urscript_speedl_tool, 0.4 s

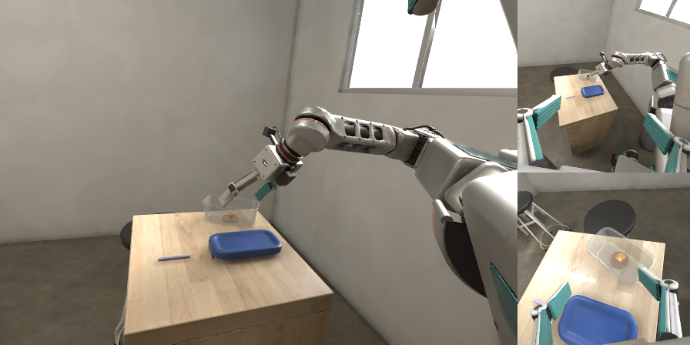R -17 254 701, -51 78 36, 66 9 75, 122. L 7 -65 190, 11 50 86, 99 2 -13, 144. Camera 355, 2 25 97, 100 -10 0

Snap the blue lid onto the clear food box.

speedl(in_tool([-0.052, -0.035, -0.032, 0.46, 0.08, -0.57]), a=5) # right
rq_move(39) # right
speedl(in_tool([0.000, 0.000, 0.000, 0.00, 0.00, 0.00]), a=5) # left
rq_move(0) # left
